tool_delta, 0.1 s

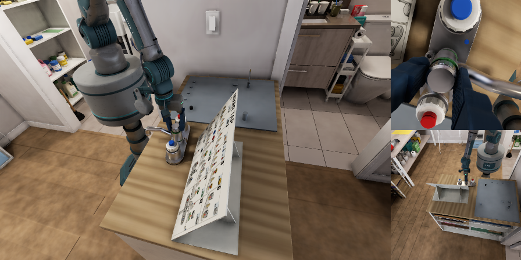R -138 517 551, 0 100 0, -99 0 15, 35. Base. Camera 615, -6 70 71, 100 8 0

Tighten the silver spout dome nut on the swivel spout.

R496500500500500520492 B500500500
